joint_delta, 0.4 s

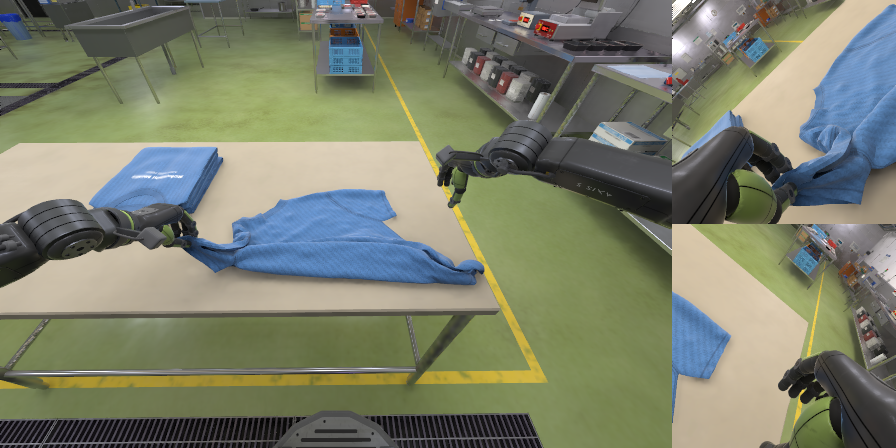R joints 98 56 -99 99 -119 58 -127, 586 -270 946, 10 0 -100, 100 1 10, 56, tips 15 11 124, 21 82 125, 4 83 125, -13 83 122, -28 85 110. L joints 67 83 -74 122 57 -48 40, 463 329 904, 14 -2 -99, -97 17 -15, 0, tips 19 -46 121, 23 -61 126, 5 -58 125, -12 -53 121, -27 -55 109. Torso joints 362. Base. Head 0 46. Camera 102 0 1332, 70 0 -72, 0 -100 0

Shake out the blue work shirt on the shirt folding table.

R500499500499500500499501t500500500i500500500m500500500r500500500l500500500 L492529500532494506513500t500478489i497519493m500508496r500500500l500500500 B516499500 E500500
